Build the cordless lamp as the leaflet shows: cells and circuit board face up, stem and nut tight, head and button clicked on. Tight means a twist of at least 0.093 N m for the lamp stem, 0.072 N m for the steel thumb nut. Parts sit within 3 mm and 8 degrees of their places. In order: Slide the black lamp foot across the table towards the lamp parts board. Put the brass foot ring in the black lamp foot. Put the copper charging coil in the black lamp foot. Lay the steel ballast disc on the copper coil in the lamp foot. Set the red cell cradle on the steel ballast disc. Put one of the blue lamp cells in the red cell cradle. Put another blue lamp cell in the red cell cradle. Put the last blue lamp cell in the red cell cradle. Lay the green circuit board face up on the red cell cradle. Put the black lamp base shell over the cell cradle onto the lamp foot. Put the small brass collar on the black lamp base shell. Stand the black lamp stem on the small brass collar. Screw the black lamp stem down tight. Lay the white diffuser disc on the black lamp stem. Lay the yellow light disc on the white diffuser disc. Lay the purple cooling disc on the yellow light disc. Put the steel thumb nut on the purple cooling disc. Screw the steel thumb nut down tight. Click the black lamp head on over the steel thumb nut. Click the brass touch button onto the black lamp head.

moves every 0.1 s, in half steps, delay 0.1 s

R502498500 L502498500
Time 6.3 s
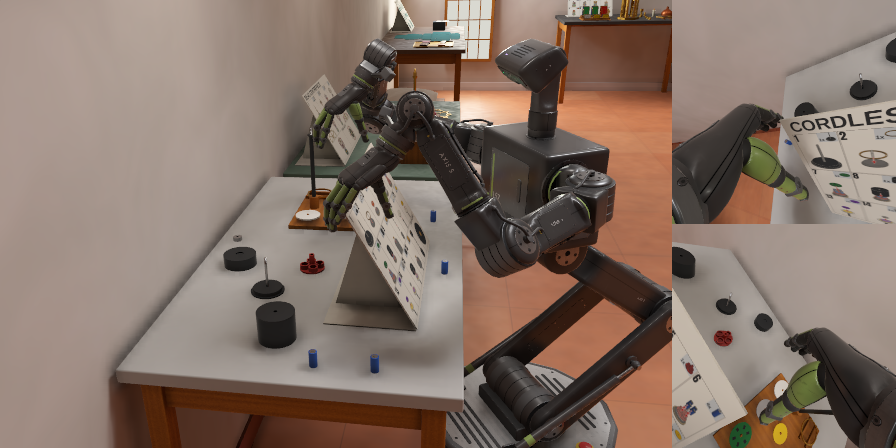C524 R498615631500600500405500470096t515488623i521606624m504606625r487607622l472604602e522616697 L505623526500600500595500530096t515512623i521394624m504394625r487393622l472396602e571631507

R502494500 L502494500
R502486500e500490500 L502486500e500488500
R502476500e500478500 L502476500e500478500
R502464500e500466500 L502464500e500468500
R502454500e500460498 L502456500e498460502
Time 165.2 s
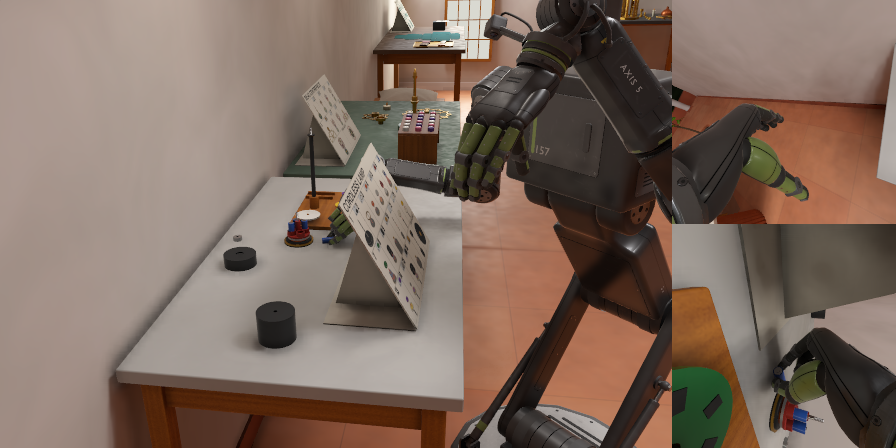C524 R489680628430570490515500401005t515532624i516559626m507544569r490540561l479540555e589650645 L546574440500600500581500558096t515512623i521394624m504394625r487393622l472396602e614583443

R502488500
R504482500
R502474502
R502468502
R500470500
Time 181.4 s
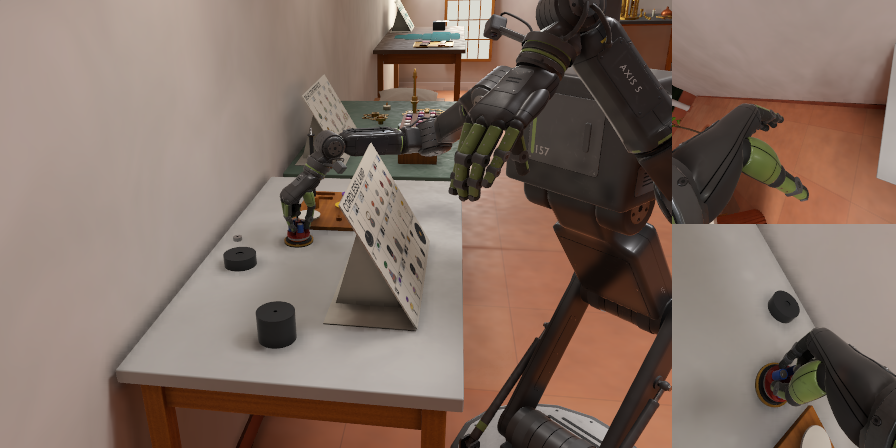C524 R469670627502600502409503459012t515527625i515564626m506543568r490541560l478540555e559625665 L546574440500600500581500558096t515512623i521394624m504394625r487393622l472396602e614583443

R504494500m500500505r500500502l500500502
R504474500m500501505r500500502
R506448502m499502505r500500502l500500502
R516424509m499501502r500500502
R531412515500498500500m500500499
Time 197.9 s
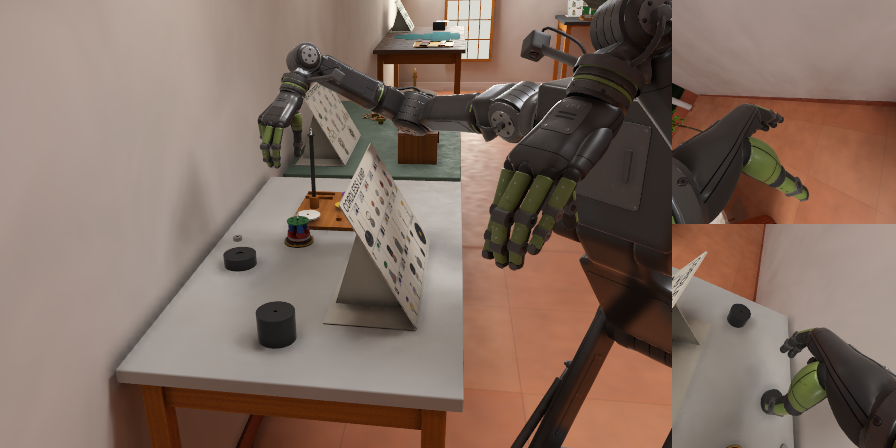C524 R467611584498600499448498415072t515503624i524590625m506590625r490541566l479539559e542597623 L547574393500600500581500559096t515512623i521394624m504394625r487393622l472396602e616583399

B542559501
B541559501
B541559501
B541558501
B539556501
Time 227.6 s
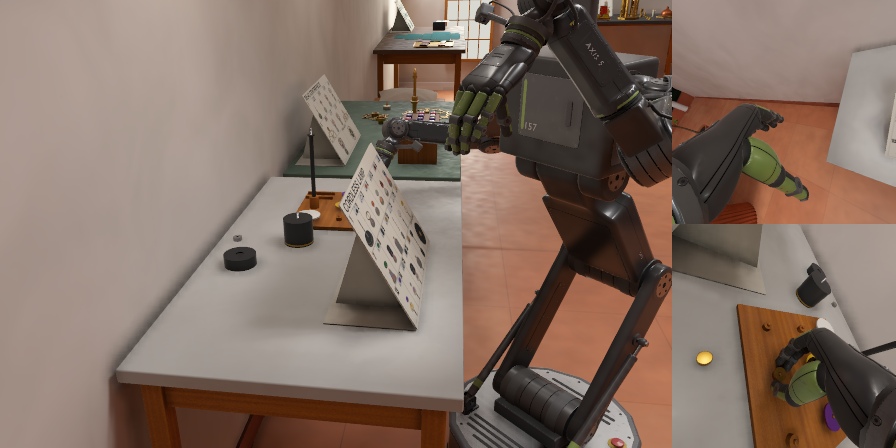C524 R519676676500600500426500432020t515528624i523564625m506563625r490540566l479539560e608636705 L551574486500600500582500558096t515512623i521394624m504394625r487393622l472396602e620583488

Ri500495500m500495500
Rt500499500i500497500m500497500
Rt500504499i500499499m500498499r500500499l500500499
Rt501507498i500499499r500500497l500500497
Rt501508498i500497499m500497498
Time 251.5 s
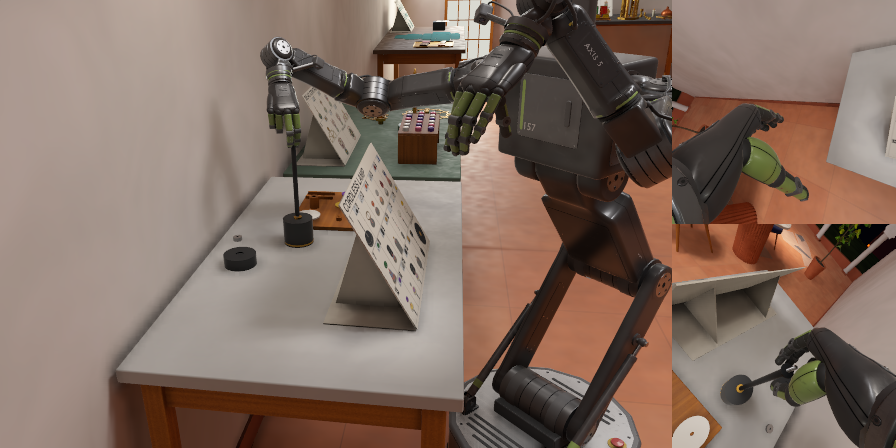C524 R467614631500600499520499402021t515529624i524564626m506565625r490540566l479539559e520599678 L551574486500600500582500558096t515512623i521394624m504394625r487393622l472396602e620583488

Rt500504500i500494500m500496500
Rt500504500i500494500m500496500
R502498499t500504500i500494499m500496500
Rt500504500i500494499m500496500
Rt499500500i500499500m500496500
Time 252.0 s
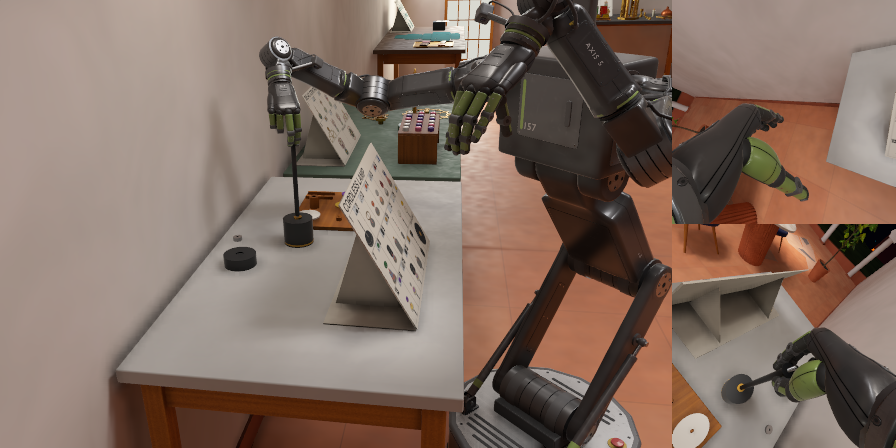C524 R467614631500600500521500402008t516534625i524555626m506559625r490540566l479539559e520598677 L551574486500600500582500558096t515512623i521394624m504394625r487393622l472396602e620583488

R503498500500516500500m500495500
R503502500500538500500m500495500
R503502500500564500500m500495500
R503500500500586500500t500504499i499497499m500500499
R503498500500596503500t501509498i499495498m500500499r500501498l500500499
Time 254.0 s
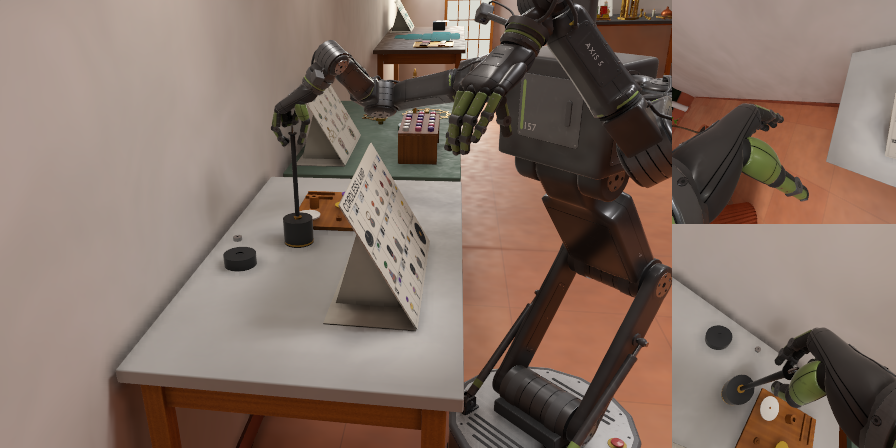C524 R467614631500600500401500514024t514526624i524566625m506564624r491540563l479539556e525602686 L551574486500600500582500558096t515512623i521394624m504394625r487393622l472396602e620583488

Rt501502500l500500502
Rr500500502
Rl500500501
Rl500500501
Rr500501501
hold
R504498499500490500500
R504498499500454500500
R504498502500416500500
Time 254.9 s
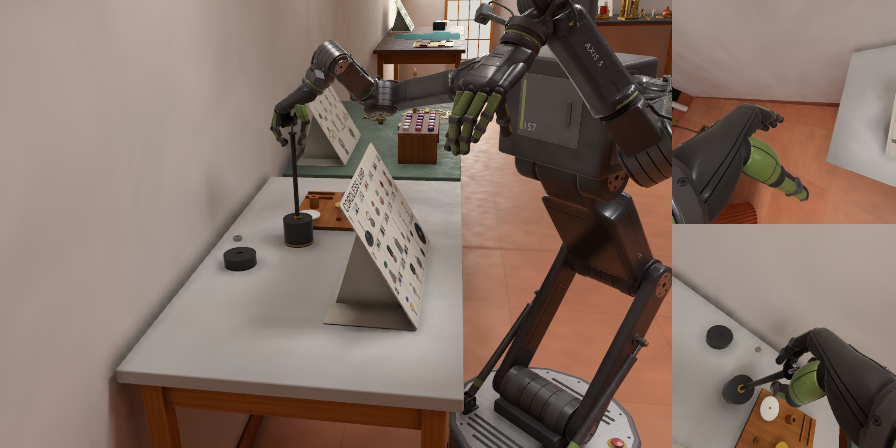C524 R467614630500600500401500511024t515527624i523566625m507566625r491540566l479539559e526602686 L551574486500600500582500558096t515512623i521394624m504394625r487393622l472396602e620583488

R503496503500398500500
R503496503498396501500
R503496500498396501500
R502496499498396501500
R500496497497396500500
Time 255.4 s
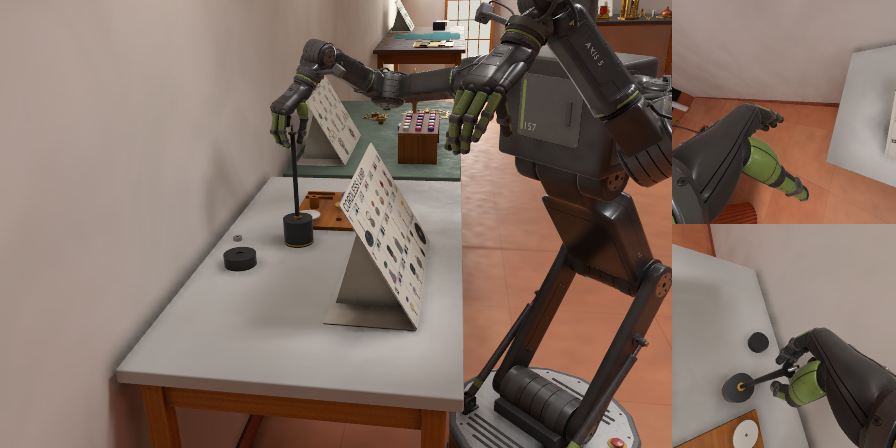C524 R467614631500600501427501431024t515527624i523566625m507566625r490540566l479539559e531599696 L551574486500600500582500558096t515512623i521394624m504394625r487393622l472396602e620583488

R502498499497396500500
R503498500498396501500m500501500
R504496499500406503500t500505500i500495500m500495500
R506494498501442502500
R504496499i500494500m500495500
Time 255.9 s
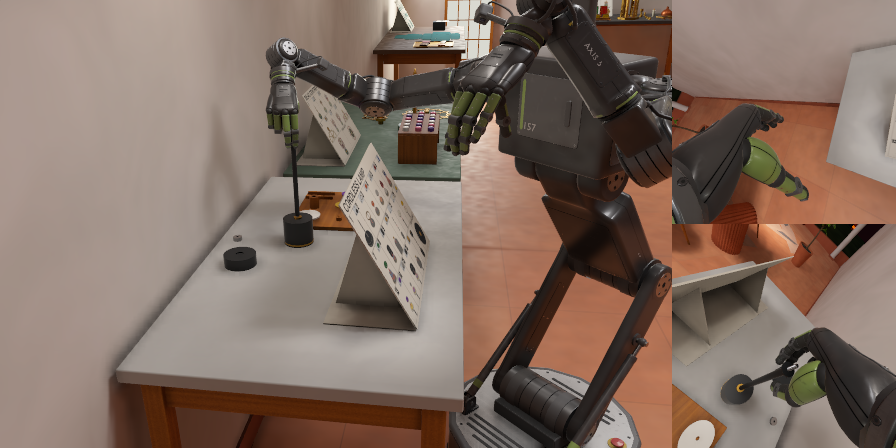C524 R466614631500600499512499401023t515528624i524566626m507565625r490540566l479539559e521599680 L551574486500600500582500558096t515512623i521394624m504394625r487393622l472396602e620583488

Rt500504500i500494500m500495500
R504498502500500500500t500504500i500495500m500495500
Rt500504500i500494500m500495500
Rt500504500i500494500m500495500
Rt500499500i500497500m500495500
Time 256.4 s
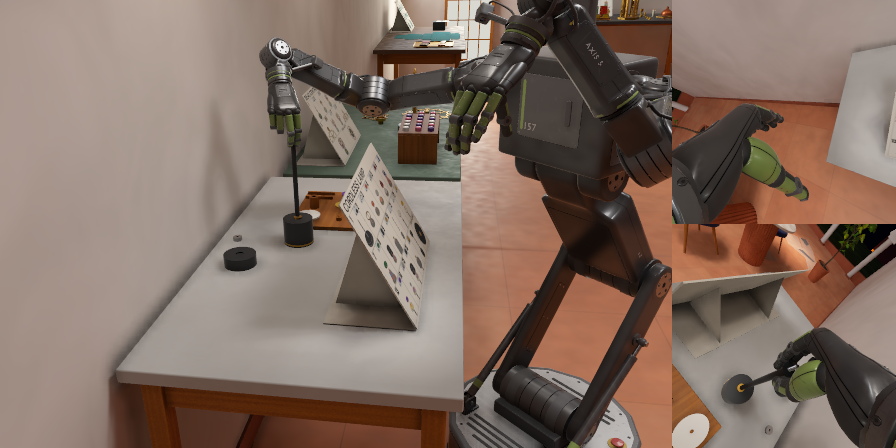C524 R467614631500600499521499402007t515535624i524556626m507556625r490540566l479539559e520598677 L551574486500600500582500558096t515512623i521394624m504394625r487393622l472396602e620583488

R502498499501506502500t500501500i500497499m500499500
R502500499501526502500t500507498i499496498m499498498r500500499l500500499
R503500500500552500500t501513496i499494498m499497498r500500497l500500497
R504500502500576500500t502515495i498493497m499496497l501500497
R504500502500592500500m500496498r500500497
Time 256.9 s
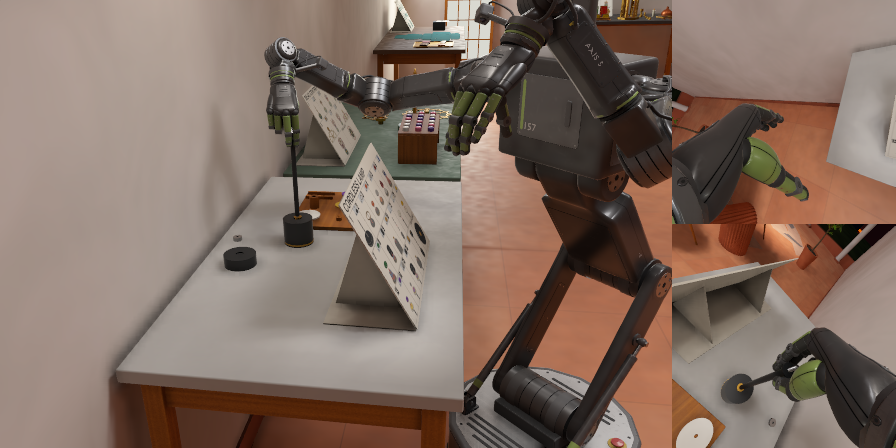C524 R467614631500600500502500400004t514535624i524554626m506553625r491540565l479539558e523600682 L551574486500600500582500558096t515512623i521394624m504394625r487393622l472396602e620583488

R503500500500598500500i498492497r499500497l501501498
R503500497498598501500l501500498
R503500497498598501500r500500497l500500498
R502500499500598500500t502512496m500496498l500500498
R502500499500598500500r500501497l500500498
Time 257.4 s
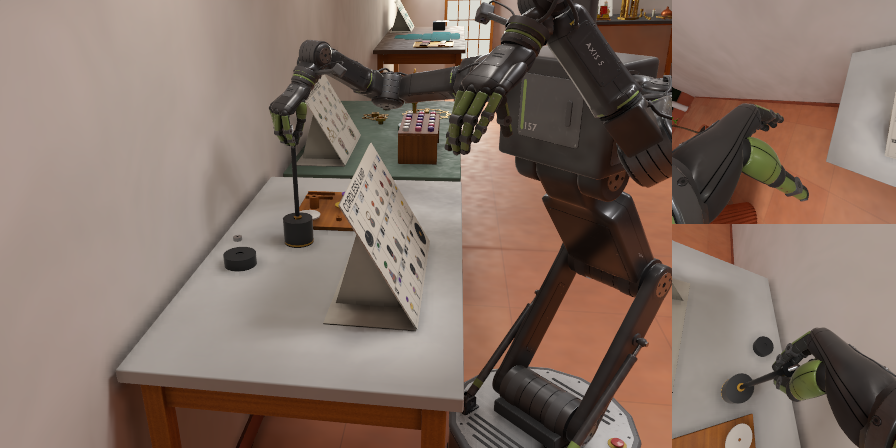C524 R467614631500600500419500442002t514537624i525554625m506553624r490540560l479539554e531599696 L551574486500600500582500558096t515512623i521394624m504394625r487393622l472396602e620583488

R502500499500596500500
R502500499500582500500r500501498l500501498
R502500499500564500500i498494497
R503498497502538499500t503506498i499499499m500501499r500500501l500500501
R504496499502506499500t503497500i500507500m500508501r500499504l500499504
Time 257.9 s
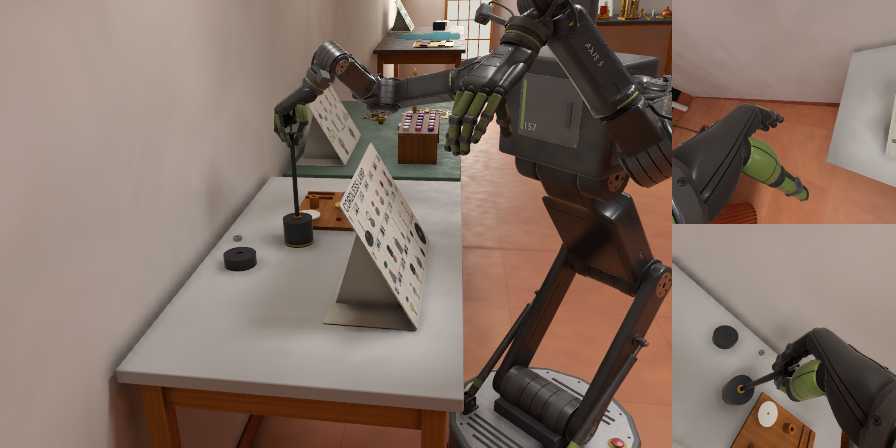C524 R467614631499600499400499507002t513537624i525553625m506553624r490541557l479540552e527602688 L551574486500600500582500558096t515512623i521394624m504394625r487393622l472396602e620583488

R503496500500458497500t502491501i499512500m500512501r500499508l500499507
R504498502500416497500t502490501i499511500m500512501e530476556
R504496502500398500500t501492500
R504494502498396501500t500497500m500502500l501500502
R503496500498396501500
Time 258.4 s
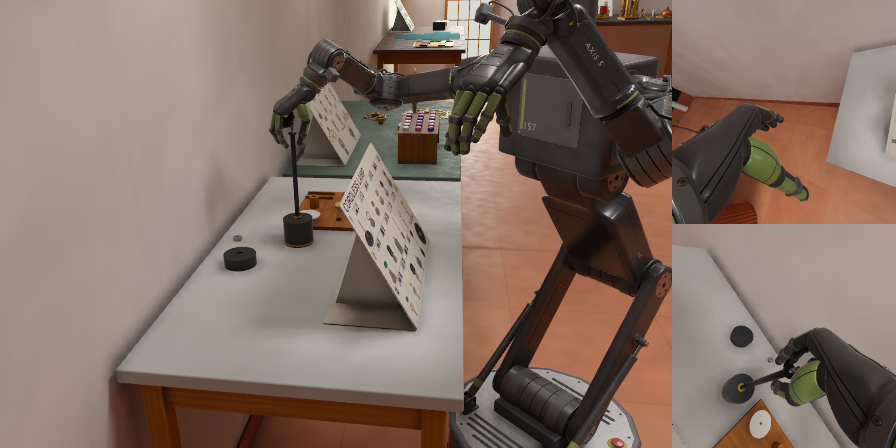C524 R467615631500600501407501463024t515527624i524566625m506567625r490540565l478539559e530598695 L551574486500600500582500558096t515512623i521394624m504394625r487393622l472396602e620583488

R502496499497396500500t500501500
R502496499499396498500
R502496499500396500500
R503498497498394501500
R504496499498404501500t500504500i500495500m500496500
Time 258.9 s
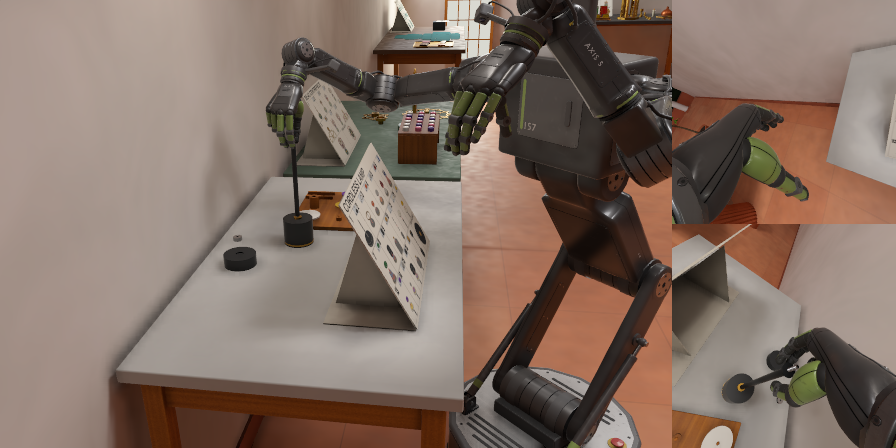C524 R467614631501600500476500403025t515527624i524567625m506566625r490540566l479539560e526600689 L551574486500600500582500558096t515512623i521394624m504394625r487393622l472396602e620583488

R504496499500442500500
Rt500504500i500495500m500495500
R504496502501498502500t500504500i500495500m500495500
R504496502t500504500i500495500m500495500
Rt500504500i500495500m500495500
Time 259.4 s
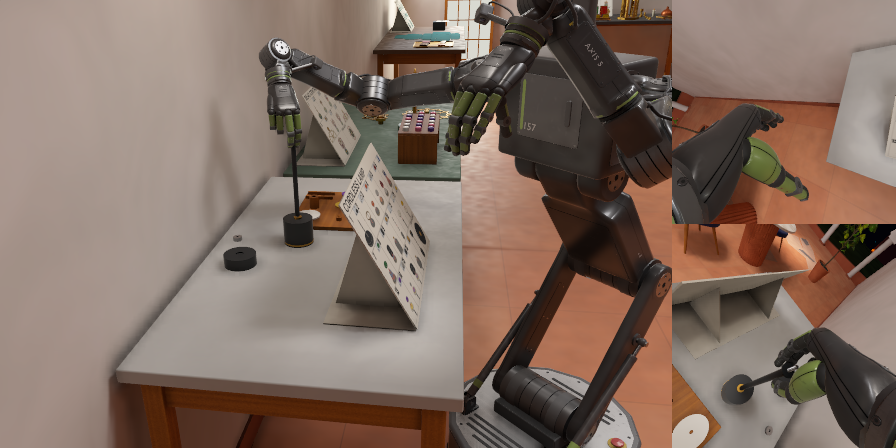C524 R467614631500600500521499402014t515532624i524561626m506561625r490540566l479539560e520598678 L551574486500600500582500558096t515512623i521394624m504394625r487393622l472396602e620583488

Rt500504500i500494500m500495500
Rt500504500i500494500m500495500
R503498497500506500500t500499500i500499500m500495500
R503500500500526500500t500503499i499497499m500499499
R504502502500550500500t500509497i498496498m500498498r500500499l500500498
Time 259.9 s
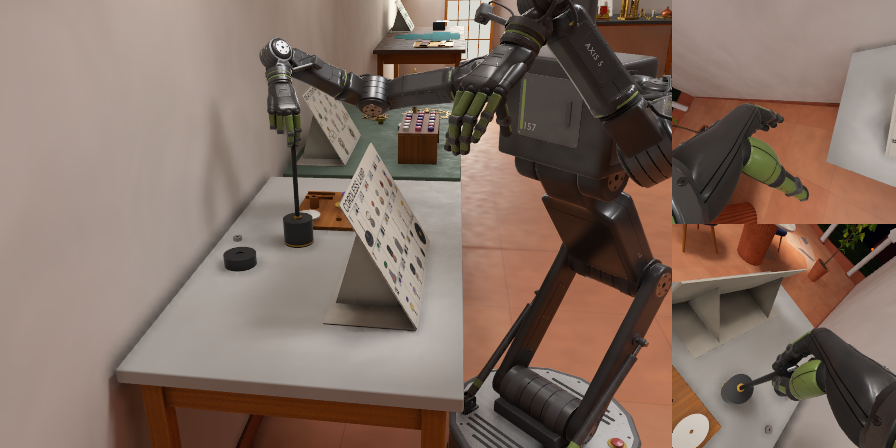C524 R467614631500600500520500402005t515534625i525555626m506554626r490540566l479539560e520598678 L551574486500600500582500558096t515512623i521394624m504394625r487393622l472396602e620583488

R504502502500576500500t501514496i498494498m500498498r500500497l500500497
R504500502500592500500t502511497
R503500500500598500500t503511497i499494498m499496499r500500497l501500497
R502500499500598500500t504512496i499493497m499495497r500500497
R502500499500598500500l501501498
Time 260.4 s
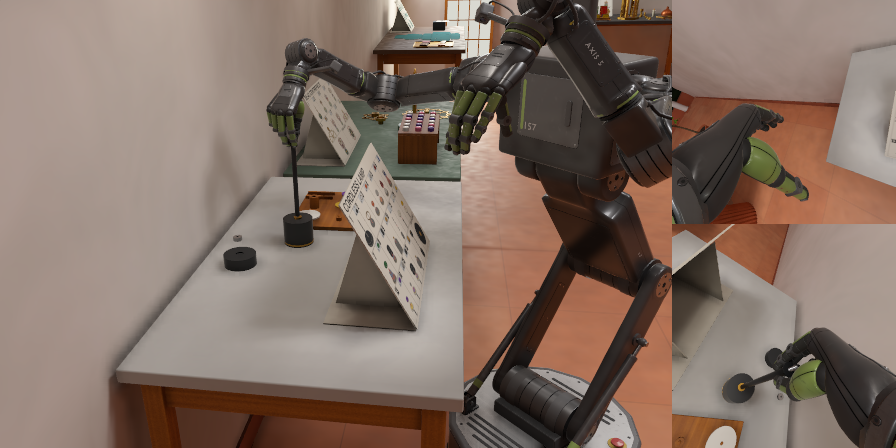C524 R467615631500600500452500412003t514536624i524555626m506554625r491540563l479539557e529599694 L551574486500600500582500558096t515512623i521394624m504394625r487393622l472396602e620583488

R504500499500598500500t504512496i498493497m500496498r499500497l500500498
R503500497500600500500l500500498
R503500497500596503500r500501497l500500498
R502498499501582502500
R502498499500562500500t503508497i498495498m500498499
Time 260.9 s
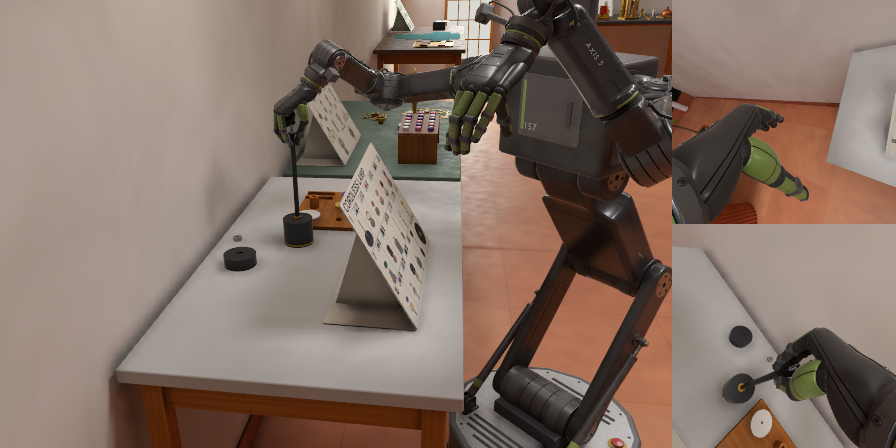C524 R467615631500600500402500482002t514537624i524554625m506553624r490540559l479540553e529599694 L551574486500600500582500558096t515512623i521394624m504394625r487393622l472396602e620583488

R502496499500536500500t501502500i500498500m500499500r500499501
R502494499502516499500t500499500i500501500m500501500l500500501
Rt500497500i500503500m500504500
Rt500495500i500507500m500507500r499500501
Rt501490499i500512499m500513500r499500503l500499503
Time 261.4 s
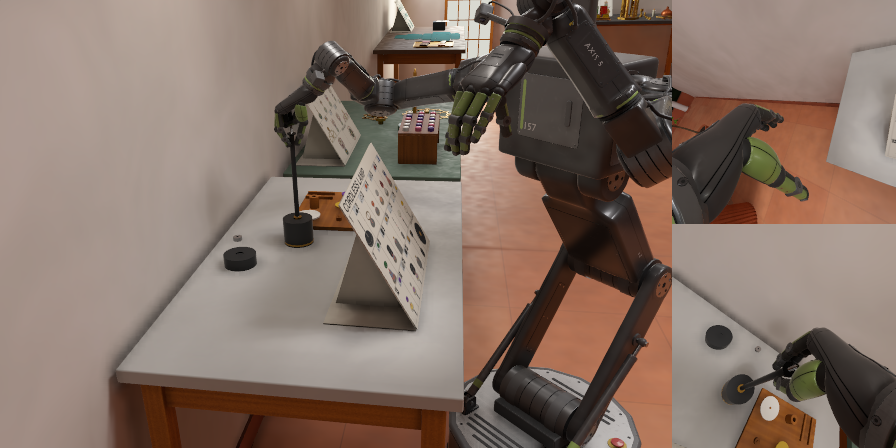C524 R467614631500600500401500514006t513534624i525556626m506554624r491540559l479540553e525601687 L551574486500600500582500558096t515512623i521394624m504394625r487393622l472396602e620583488

R504496499t502490500i499509500m500510501r500500504l500499504
Rt502496500r500499503
R503498500500474500500r500500502l500501503
R503498500500432500500t500503500r500500502l501500502
R504498502500404500500
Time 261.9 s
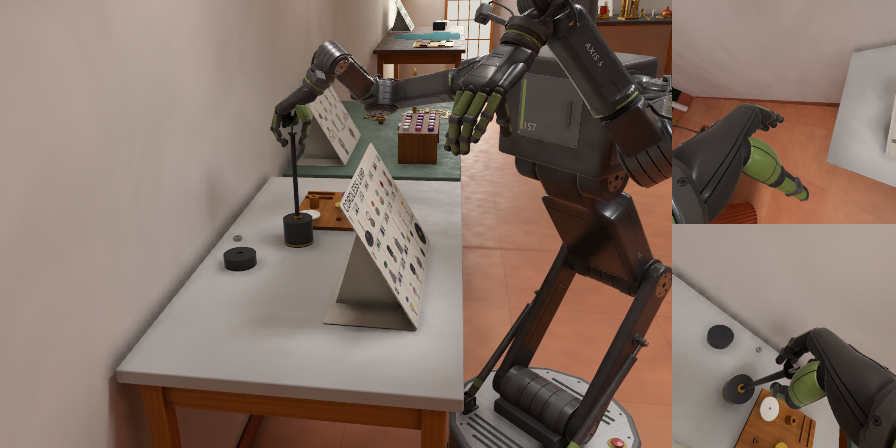C524 R467614630500600500400500506026t515526624i524567626m506567625r490539563l478539558e526601688 L551574486500600500582500558096t515512623i521394624m504394625r487393622l472396602e620583488

R504496502498396501500r500500502
R503496500497396500500r500501501l500500501
R502498499497396500500r500501501
R502498499498396501500r500501501
R502496499498396501500
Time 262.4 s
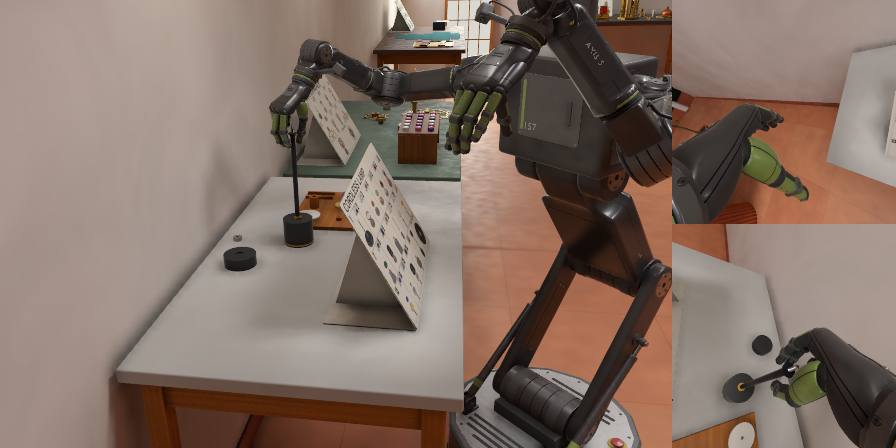C524 R467614631501600500434500424024t515527624i523567626m506567625r490540565l479539560e531598696 L551574486500600500582500558096t515512623i521394624m504394625r487393622l472396602e620583488

R503496500500396500500
R504498499500396500500i500498500m500499500
R503496497498422501500t500504500i500494500m500495500
R503496497501462502500
Ri500494500m500495500
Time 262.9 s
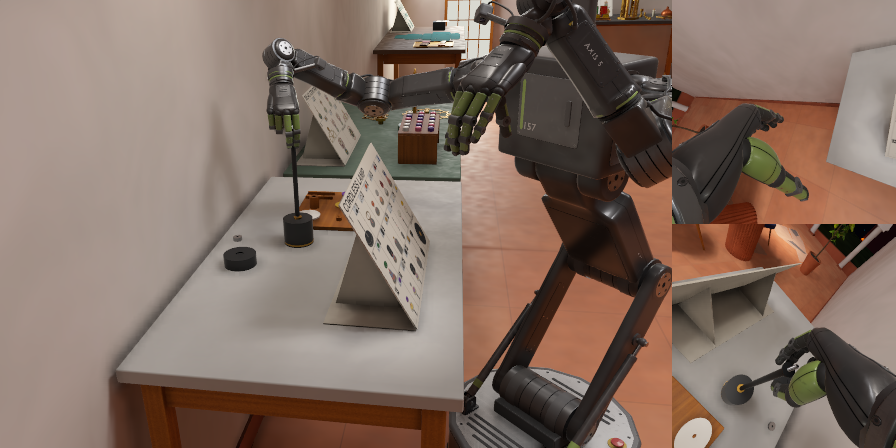C524 R467614631501600499517499402022t515528624i524565626m506565625r490540566l479539560e521598679 L551574486500600500582500558096t515512623i521394624m504394625r487393622l472396602e620583488

Rt500503501i500494500m500495500
R504498502500502500500t500503501i500494500m500495500
R503498500t500504500i500494500m500495500
Rt500506500i500493500m500495500
Rt500506500i500499500m500495500
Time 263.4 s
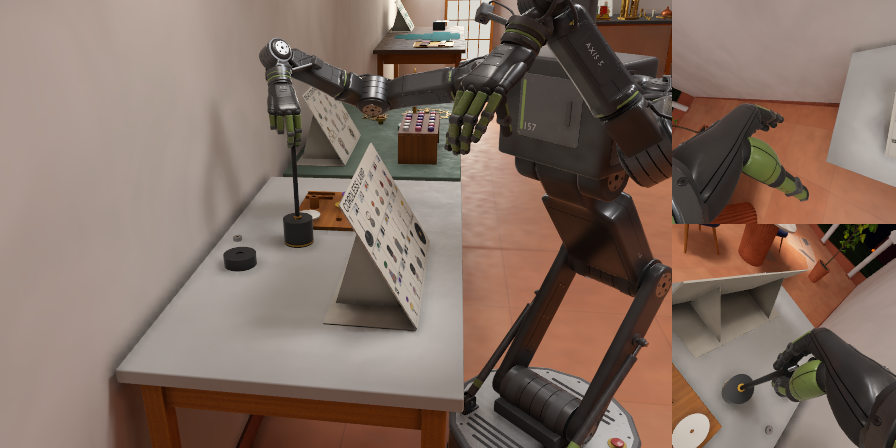C524 R467614631501600500521499402008t515534625i524556626m506557626r490540566l479539560e520598678 L551574486500600500582500558096t515512623i521394624m504394625r487393622l472396602e620583488

Rt500502500i499498499
Rt501507497i498493497m500498498r500500499l500500499
Rt502512496i498492497m500498498r500500497l501500497
Rt502514496i499494498m500499499
R503498500500516500500t502514496i500496498r500500497l501501497
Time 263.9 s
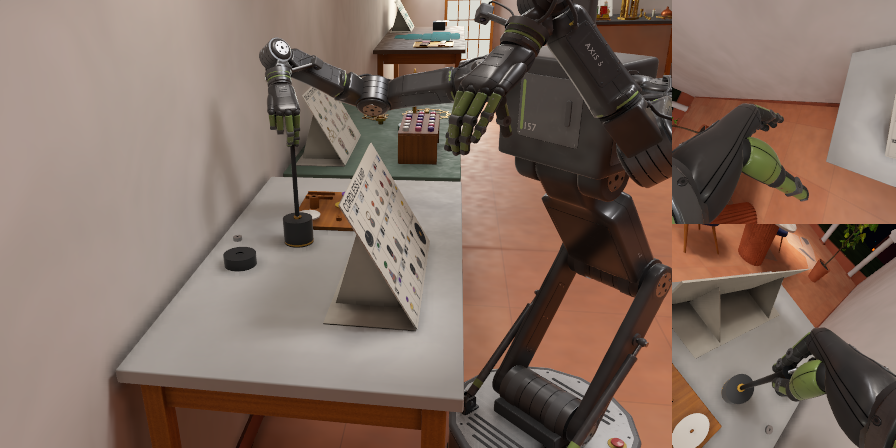C524 R467614631500600500521500402005t514533625i523552626m506553624r490540565l479539559e520598678 L551574486500600500582500558096t515512623i521394624m504394625r487393622l472396602e620583488

R504498499500538500500r500500497l501500497
R504500499500564500500
R503502500498584501500t504513496i499497498r500500497l500500498
R504502502498596501500e546496576
R503500500497598500500t506514495m500497498r500501497l500500498
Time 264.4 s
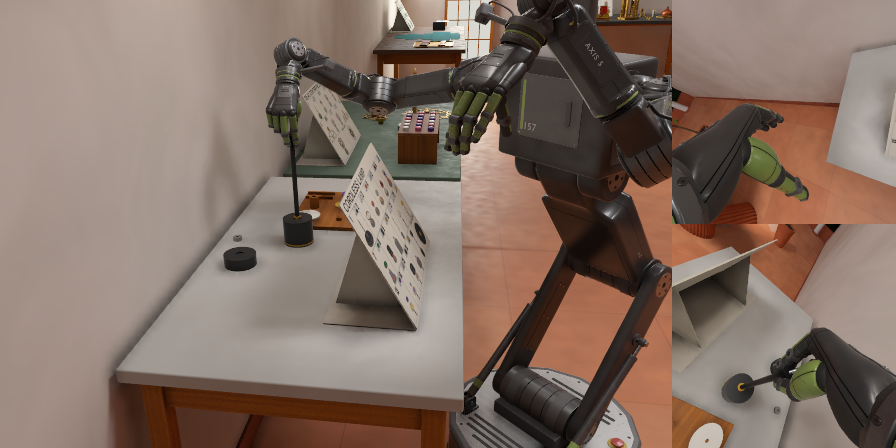C524 R467615631500600501478501402003t512534625i524550626m506554625r490540560l479539555e526600688 L551574486500600500582500558096t515512623i521394624m504394625r487393622l472396602e620583488

R503500497497598500500t506516495i498497498m500496498l500501498
R503502497499598498500i498496498
R503500497499600498500t506516495r499501498l500501499
R502500499498600501500l500501499
R502500499498590501500t507516495r499501499
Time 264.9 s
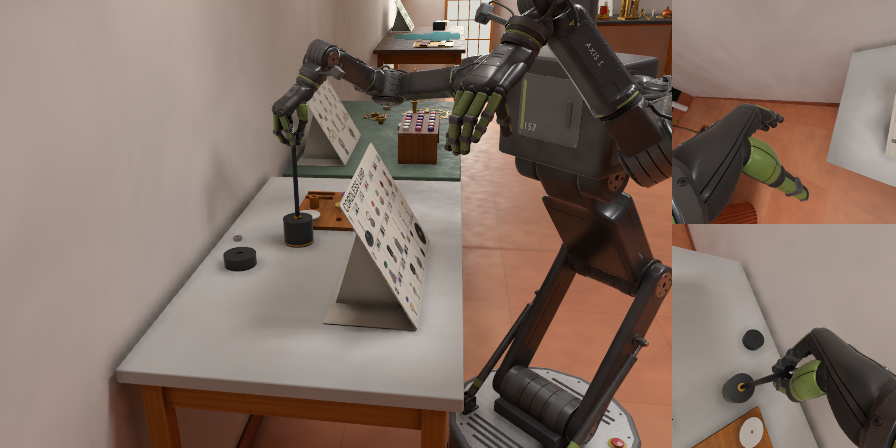C524 R467615631501600501410501457003t513534624i524551626m506553625r490541557l479540552e531597696 L551574486500600500582500558096t515512623i521394624m504394625r487393622l472396602e620583488

R503500500498574501500t507515495i499498499
R503498500500550500500t503507498m500498499
R506496501500524500500t499500500i500501500m500501500
R504494502500482500500t499498500i500502501m500503500
R503496500500434500500t500497500i500506501m500505500
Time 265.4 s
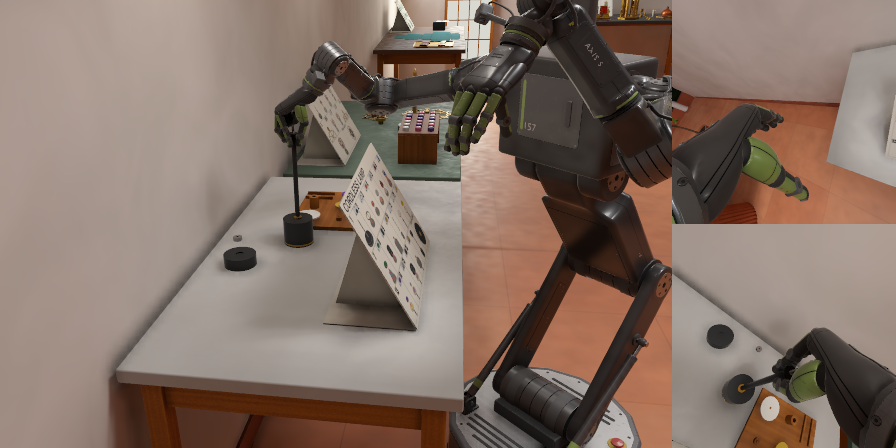C524 R467615631500600500401500513005t513532625i523550626m506553625r490542556l478541551e526601687 L551574486500600500582500558096t515512623i521394624m504394625r487393622l472396602e620583488

R504496502500404500500t501491499i500518500m500512500r500499502l500499502
R504496502498396501500t502491499i500519499r500499504l501497503
R503496500498396501500t502497500i500518498l501498505
R502496499498394501500t501502501i500505499r500499506
R500496497498394501500t501504500i501498500
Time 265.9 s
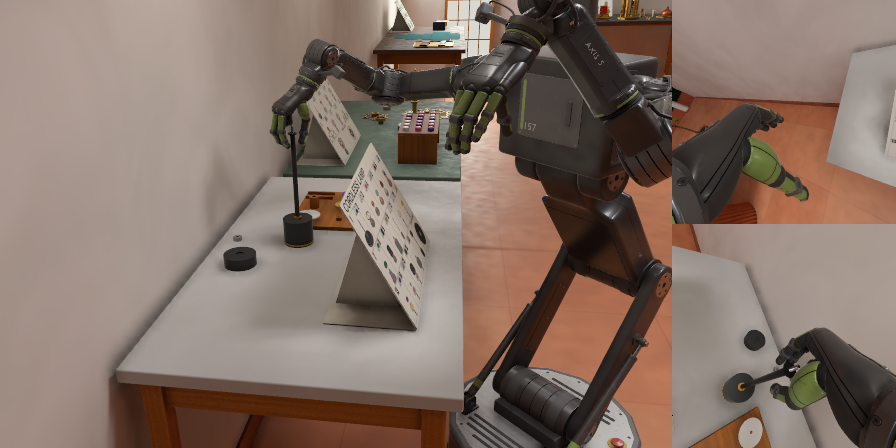C524 R467615631501600501421501439029t514523624i523569625m506566625r490541560l479539555e532597697 L551574486500600500582500558096t515512623i521394624m504394625r487393622l472396602e620583488

R502496499497396500500r500500504l500500502
R503498500498396501500i500497500r500500502
R503498500498396501500t500501500r500500502l500500503
R504496499500422500500t500504500i500495500m500496500
R505494496501464502500i500495500
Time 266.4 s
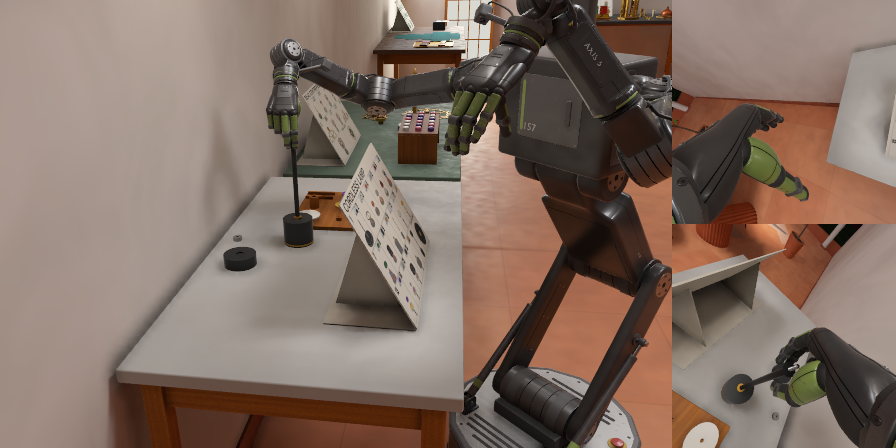C524 R467615631500600499505499400024t515528624i524567625m506567625r490540565l478539558e523599682 L551574486500600500582500558096t515512623i521394624m504394625r487393622l472396602e620583488

R504496499501492502500t500504500i500495500
Rt500503500i500495500m500496500
Rt500503500i500495500m500496500
R503498500t500504500i500495500m500496500
Rt500504500i500494500m500496500
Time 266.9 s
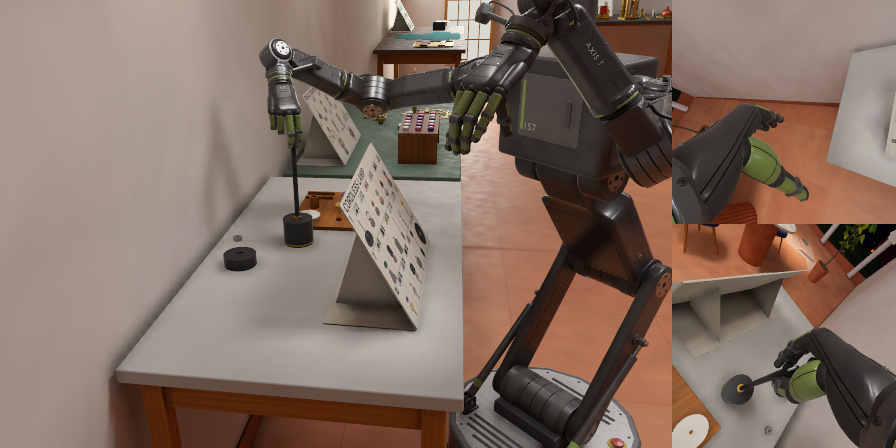C524 R467614631500600499521499402012t515533624i524559626m506560625r490540566l478539560e520598678 L551574486500600500582500558096t515512623i521394624m504394625r487393622l472396602e620583488

Rt500502500i500494500m500496500
Rt500499500i500497500m500496501
Ri500500499m500496500
R503498500500514500500m500495500
R503500500500538500500t500505499i499496499m500499499l501500499
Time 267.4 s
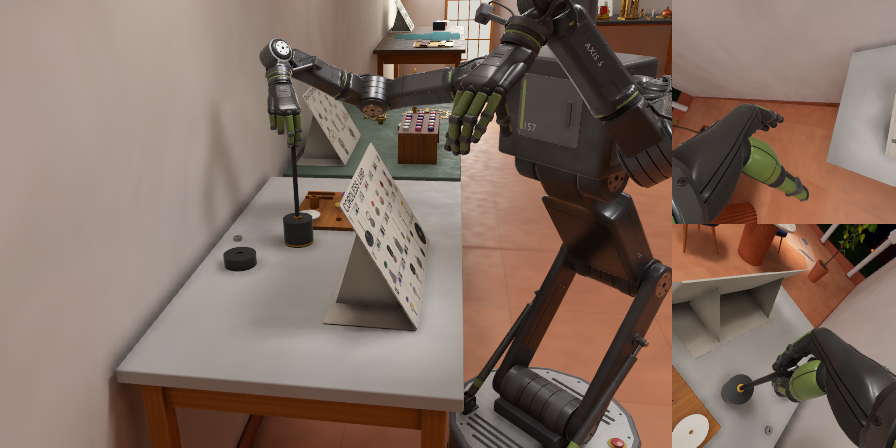C524 R467614631500600499521499402007t515533625i524554626m506555626r490540566l478539560e520598678 L551574486500600500582500558096t515512623i521394624m504394625r487393622l472396602e620583488

R501500502500566500500t501510498i499493499m500499499r500501498l501501498
R501500502500586500500t501512497i498492498m500499498r500500497l501500497
R503500500501596502500t502512496i498492497m500497498r500500497l501500497e543492571
R504500499500598500500t503512496i497492497m499496498r500500497l501500497
R503500497500598500500i498492497m499495498r500500497
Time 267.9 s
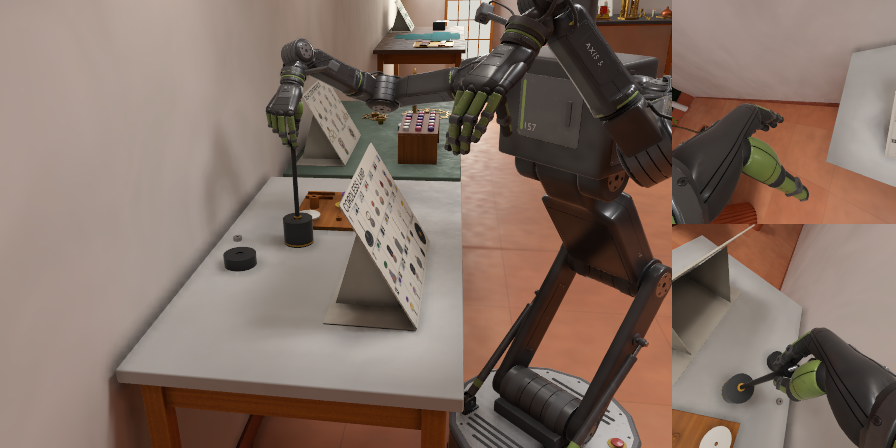C524 R467615631500600500460500408003t513536624i524553626m506554625r490540563l479539557e529599692 L551574486500600500582500558096t515512623i521394624m504394625r487393622l472396602e620583488

R503500497500598500500r500500497l500500498
R502500499498598501500t505512496m500496498r500500497l500500498
R502500499498598501500l500500498
R503500497500590500500i497492497r500501497l500501498
R503500497500574500500t505511497m500497499
